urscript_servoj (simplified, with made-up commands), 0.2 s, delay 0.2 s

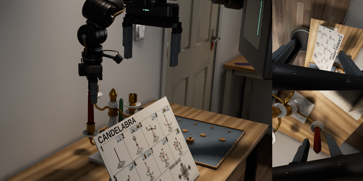R joints 96 -2 -119 61 -66 20 138, 613 -57 1082, 0 0 -100, -31 95 0, 43. L joints 139 42 -121 126 -72 30 -130, 420 295 1307, 0 0 -100, 87 -50 -1, 110. Torso joints 929. Camera 399 1167 1507, 5 -95 -31, -100 -7 3
right: servoj([1.6813, -0.0405, -2.0828, 1.0669, -1.1561, 0.3413, 2.4107])
right: rq_move(156)
left: servoj([2.4228, 0.7274, -2.1206, 2.2069, -1.2616, 0.5276, -2.2756])
left: rq_move(0)
set_torso([0.929])

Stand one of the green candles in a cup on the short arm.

right: servoj([1.7682, 0.1529, -2.0408, 1.3441, -1.1780, 0.2901, 2.4631])
left: servoj([2.4209, 0.7234, -2.1202, 2.2034, -1.2610, 0.5281, -2.2753])
